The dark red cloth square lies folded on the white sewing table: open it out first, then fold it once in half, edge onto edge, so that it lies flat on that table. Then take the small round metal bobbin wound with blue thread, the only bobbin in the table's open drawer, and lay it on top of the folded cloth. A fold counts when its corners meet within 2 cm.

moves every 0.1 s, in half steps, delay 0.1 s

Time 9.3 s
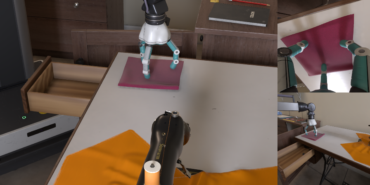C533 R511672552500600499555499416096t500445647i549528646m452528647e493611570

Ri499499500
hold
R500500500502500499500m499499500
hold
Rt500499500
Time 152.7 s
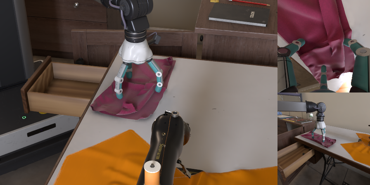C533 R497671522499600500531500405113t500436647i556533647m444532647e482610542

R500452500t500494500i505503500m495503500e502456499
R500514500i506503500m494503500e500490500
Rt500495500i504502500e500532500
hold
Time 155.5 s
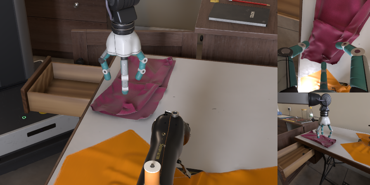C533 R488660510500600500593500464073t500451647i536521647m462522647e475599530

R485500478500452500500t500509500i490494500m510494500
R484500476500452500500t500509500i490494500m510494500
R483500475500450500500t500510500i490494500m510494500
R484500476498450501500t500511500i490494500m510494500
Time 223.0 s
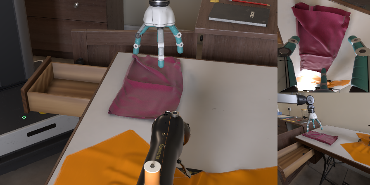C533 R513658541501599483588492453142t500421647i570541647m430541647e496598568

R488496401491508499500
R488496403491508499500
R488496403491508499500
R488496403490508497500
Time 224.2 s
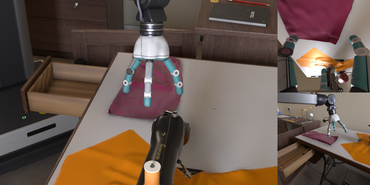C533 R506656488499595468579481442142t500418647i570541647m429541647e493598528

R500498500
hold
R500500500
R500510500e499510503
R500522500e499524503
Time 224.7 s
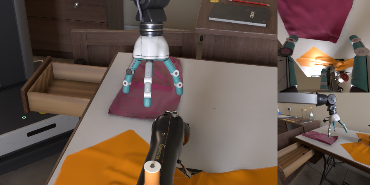C533 R507657487499595468579481442142t500418647i570541647m429541647e493598527

R500530500e499530503
R500524500e499526503
hold
hold
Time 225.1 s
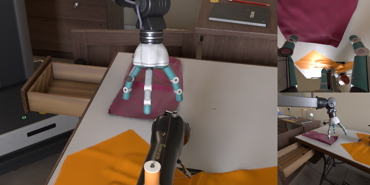C533 R507662487499595468579481442142t500418647i570541647m429541647e492603527

hold
hold
R497500503498508501500
R496500506498516501500
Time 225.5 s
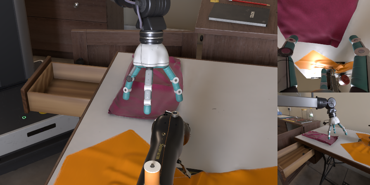C533 R506661488498595468578481440142t500418647i570541647m429541647e493603527

R497500508498520501500
R494498507498522501500
R494498507498522501500
R496498506498518501500
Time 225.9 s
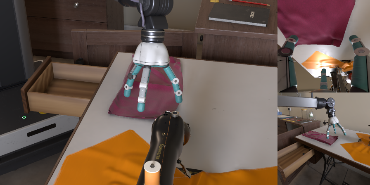C533 R505661489493594467569480430142t500418647i570541647m429541647e494603529

R497498503500510500500
hold
hold
hold
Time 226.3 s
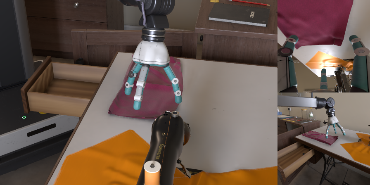C533 R505661490491594467564480426142t500418647i570541647m429541647e495603529

R500502500
R500510500e501512502
R500524500e501524502
R500532500e501532502
R500528500e501528502
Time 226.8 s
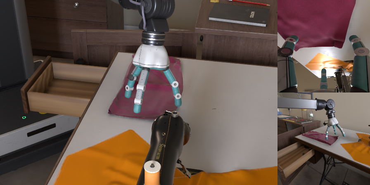C533 R505664490491594467565480426142t500418647i570541647m429541647e495605529

R500514500e501514502
hold
hold
hold
hold
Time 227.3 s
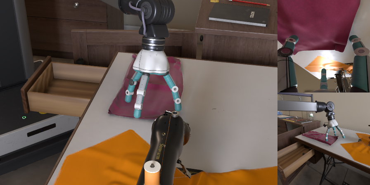C533 R505667490491594467565480426142t500418647i570541647m429541647e495609529

R500502500
R500506500
R500508500
R500508500
R500508500
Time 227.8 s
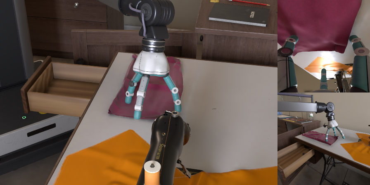C533 R505668490491594467565480426142t500418647i570541647m429541647e495611529

R500508500
R501500497e498498501
R501498497
hold
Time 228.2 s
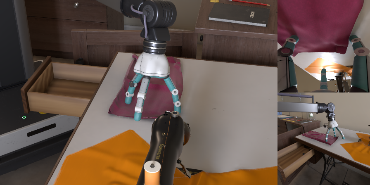C533 R505669490490595469565483426142t500418646i570541647m429541647e496611528

hold
hold
hold
Rt500501500
R494500502500500496500t500504500i497498500m503498500
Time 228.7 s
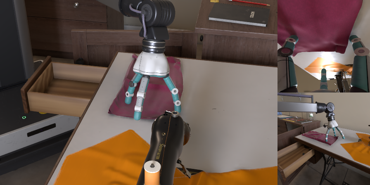C533 R505669490491594468565481426142t500418647i570541647m429541647e496611529

R492502506502502495500t500508500i494496500m506496500
R490504506502502495500t500510500i492495499m508495499
R492504506502500495500t500511500i492495499m509495499
R492504507504500494500t500510501i491495500m509495500
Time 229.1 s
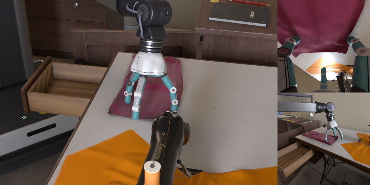C533 R503669491493595470563482425130t500426646i563536647m437536647e492611529

R493504505504500494500t500508501i491495500m509495500
R493504505502500495500t500507501i495497500m504498500
R493504505502500495500t500507501i496498500m504498500
R497502503t500506502i486492501m514492501
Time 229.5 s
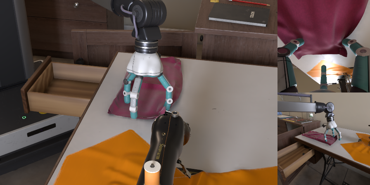C533 R501670493494597475563484424110t500437646i554531646m446531647e490610528

R500502500t500517501i471483497m529483497
Rt500527498i462478491m538478491
Rt500525497i474485492m526485492
Rt500513497i491495497m509495497
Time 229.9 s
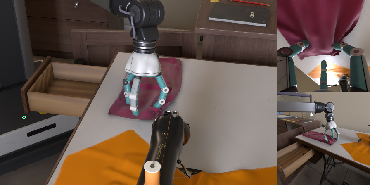C533 R501670493495597476563484424045t500459646i522513642m478513642e489611528

Rt500511498i494497501m505497501
Rt500499502i514508507m486508507
Rt500493503i517510506m483510506
Rt500488502i519511503m482510503
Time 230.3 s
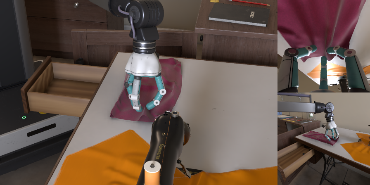C533 R501670493496597475563483424040t500468645i522513645m477513645e489611529

Rt500489501i514508501m486508501
Rt500489500i511506500m489506500
Rt500489500i510506500m489506500
Rt500488500i510506500m490506500
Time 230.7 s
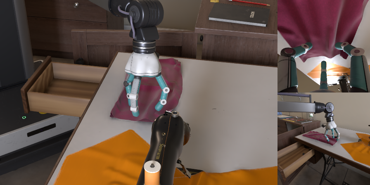C533 R501670493496597475563483424074t500455647i539523647m461522647e489610529

Rt500486500i510506500m490506500
Rt500486499
Rt500488499i504502500
Rt500490499
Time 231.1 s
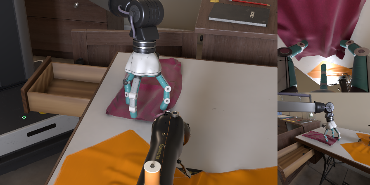C533 R501670493496597475563483424102t500441646i551529647m449529647e489610529

hold
Rt500495500
Rt500497500
R500500500
R500492500497500497500t500499501e494492507
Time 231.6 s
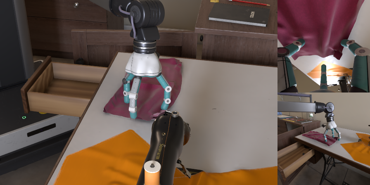C533 R501670493495597475563484424106t500436646i551530647m449530647e490610528

R500502500500500500500e500500500
R500504500t500502501
Rt500504500
Rt500504500
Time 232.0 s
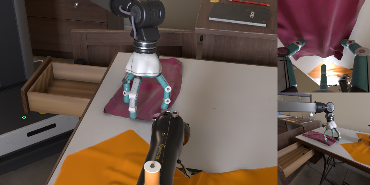C533 R501670494494597477563485424106t500436646i551530647m449530647e490611528

Rt500504500
R501498497t500505501
R501488497e495488504
R501472497t500504501e497472503
R500458500t500501500e497460503
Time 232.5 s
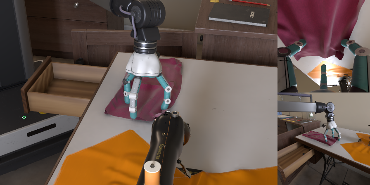C533 R501669493495597476563485424103t500441647i551530647m449530647e490608528

R498458501t500499500e499460503
R500472500e498472501
R500488500t500498500e500488500
hold
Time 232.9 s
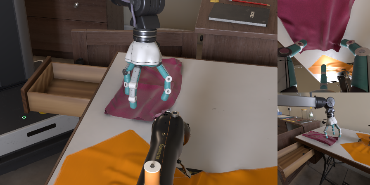C533 R501661493495597476563484424103t500441647i551530647m449530647e489602528

hold
R505496485493494503500
R508490471483490507500
R511486463478486509500
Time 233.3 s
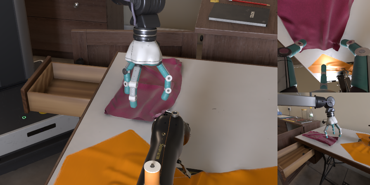C533 R501661491494596472565482426104t500440647i551530647m449530647e491602528

R513482462478484509500
R512482465480486508500
R508482471481490508500
R504490483
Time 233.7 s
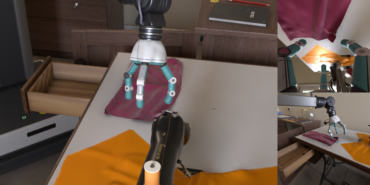C533 R504657483492590457574476437104t500440647i552530647m449530647e494602529

R502496495496498502500
hold
hold
R500502500
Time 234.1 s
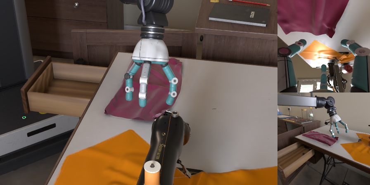C533 R504656481492588454575475439104t500440647i552530647m449530647e494602529

R500510500e500512500
R500526500e500526500
R500540500e500538500
R500546500e500544500
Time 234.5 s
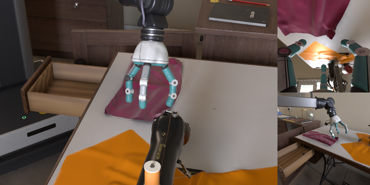C533 R504660481492588454575475439104t500440647i552530647m449530647e494607529

R498538501e500538500
R498522501e500522500
hold
hold
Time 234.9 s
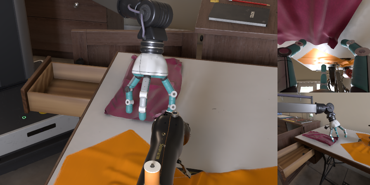C533 R504666482492588454575475439104t500440647i552530647m449530647e494612530

hold
hold
R491500504500502500500
R482500509500504500500
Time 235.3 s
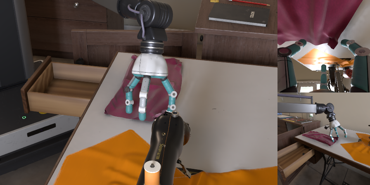C533 R503666482491588454575475438104t500440647i552530647m449530647e494612530

R478500515500506500500
R479500517500506500500
R480500519500506500500
R482500518500508500500
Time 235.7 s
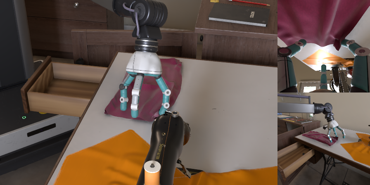C533 R499666485489588454572475435104t500440647i552530647m449530647e490612533

R485500521500510500500
R489500520500508500500
R492500512
R497500503501502502500
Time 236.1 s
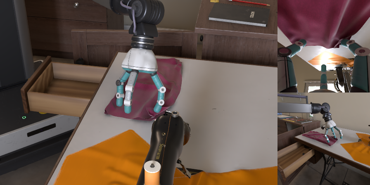C533 R496666489487588455568475431104t500440647i552530647m449530647e489612536

hold
R502500499500500500500
hold
R503500501
R509502501
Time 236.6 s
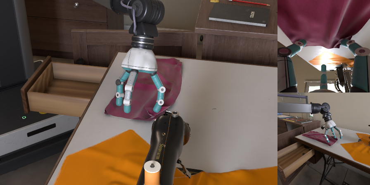C533 R496666489487588455568475431104t500440647i552530647m449530647e490612536

R513504501504500500500
R512506502506500500500
R509506501508500499500
R506508500510500498500
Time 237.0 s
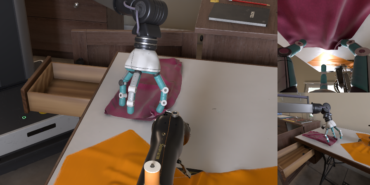C533 R498667490487590457568477431104t500440647i552530647m449530647e491612535

R504508498508500499500
hold
hold
hold
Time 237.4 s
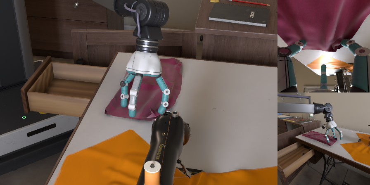C533 R499668490487592462568480429104t500440647i551530647m449530647e492612532

R497498497498504501500
R496498495496508502500
R495496493496510502500
R495496493496508502500
hold
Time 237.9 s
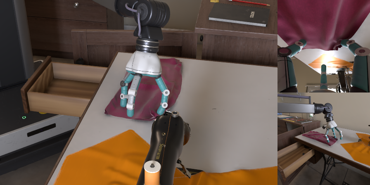C533 R498668489485591461565479427104t500440647i552530647m449530647e493612532

hold
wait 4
R500502500
R500506500
R500508500
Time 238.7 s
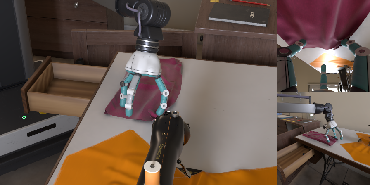C533 R498668488484590460564479426104t500440647i552530647m449530647e493612532

R500508500
R500508500
R500500500e500498500
Rt500499500i501499500
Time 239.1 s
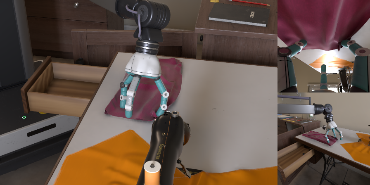C533 R498669489484591461564479426103t500441647i551532647m449530647e493614532

hold
Rt500499500i502499500
hold
Rt500497499i503500500m498501500
R495500498t500493499i507502500m495503500
R490500497501500502500t500489499i511504500m492504500
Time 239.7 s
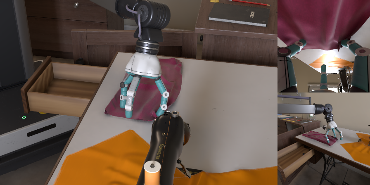C533 R497669488484590461564479426108t500437646i553531647m447531647e493613532

R488500498499500503500t500489500i515507499m491505500
R488498498t500490500i517508498m491506499
R488498498497500503500t500493500i518508497m493504499
R491498499495500504500i516506497
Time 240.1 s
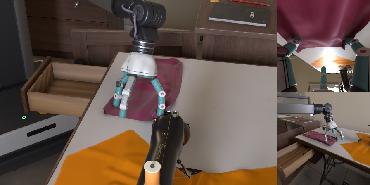C533 R494668488484590460564478426136t500424646i567540646m436537647e490613532

Ri510503497m498501500
Ri504500499
Ri500498500
Rt500500501i498497501
R500498500t500501501i497496501
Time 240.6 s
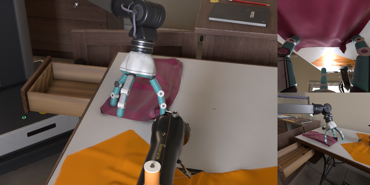C533 R494668488482589459564478426142t500422646i575543644m434538646e490613533

R500490500t500504502i493496504m504498502e499490503
R499474498t500507502i487493506m510495503e499474503
R500456500t500511502i483492506m514492503e500462504
R500450500t500511501i483491504m515491502e500454504
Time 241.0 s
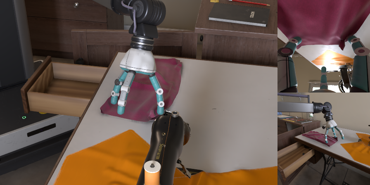C533 R494663488482589458564478426123t500430649i563536649m442534649e490608533

R500456500t500494498i506503497m491505497e500456500
R500468500t500491498i510505496m492504497e498468501
Rt500490498i509505496m487507497
Ri503502498
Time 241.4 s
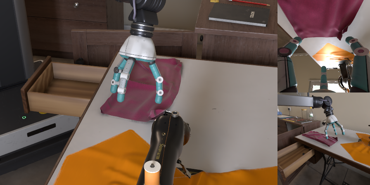C533 R494656488482589458564478426132t500425647i565537647m438535647e490601533

hold
hold
hold
R500500500496520491500t500506500i498499500m502499500
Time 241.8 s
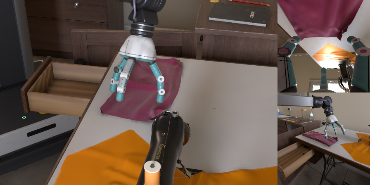C533 R494657488482589458564478426137t500423647i566538647m434538647e490602533

R500500500494540481500i495498500m504498500
R502502499492552475500i496498500m504498500
R502502499490558471500t500502500i496498500m504498500
R502502499490562470500i496497500m504498500
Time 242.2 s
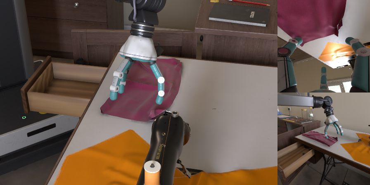C533 R494657488483590459529465411125t500429647i561536647m439535647e490602533

R500502500490562471500t500502500m504498500
R500502500490562471500t500503500
R502500499489562472500t500503500i499499500
R502500499490562471500t500504501i492496501m507496501
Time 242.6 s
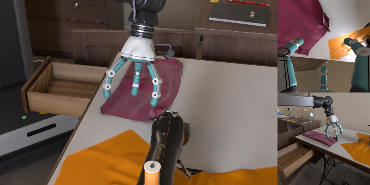C533 R494657488483590460478457412118t500433647i558533647m442533647e490602532

R502502499490562471500t500499500i499500500m500499500
R499504498493562473500t500501500i498499500m502499500
R500504500496562474500t500500499i503502499m497502499
R502506499496564474500
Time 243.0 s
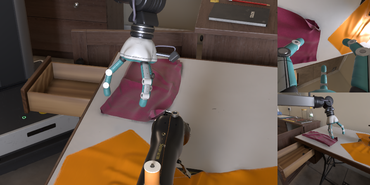C533 R495658488484591463433462436113t500434647i555532647m445532647e490602530

R502506499496564474500i502501500m498501500
R499506498498564475500
R499506498499562477500
R501506497498556479500
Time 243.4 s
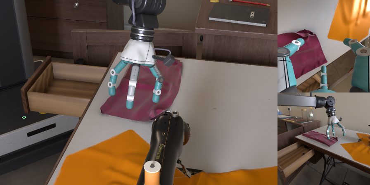C533 R495659488485594468406476476117t500434646i557533647m443533647e490602527

R502504499498546484500
R500502500499526492500
R500500500501510497500
hold
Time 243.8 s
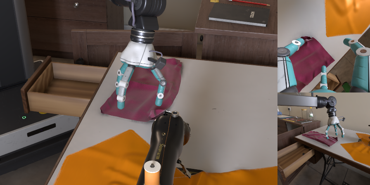C533 R495660488485594471401484497116t500434646i557533647m443533647e490602526

hold
R502492495491502504500
R505486491482504509500
R508482493480506510500
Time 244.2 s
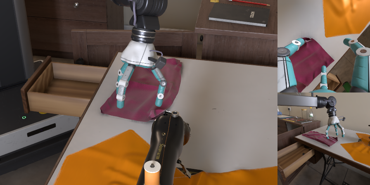C533 R496658487482592466402481501116t500434646i557533647m443533647e492602527

R506482493482506509500
R505488496488504507500
hold
hold
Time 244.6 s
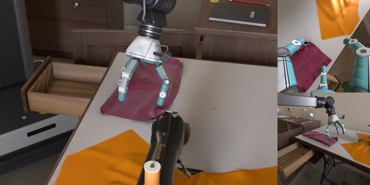C533 R496656485476588459403476506116t500434646i557533647m443533647e496602530

hold
hold
R500510500e498510501
R500528500e498528501
R500542500e500540500
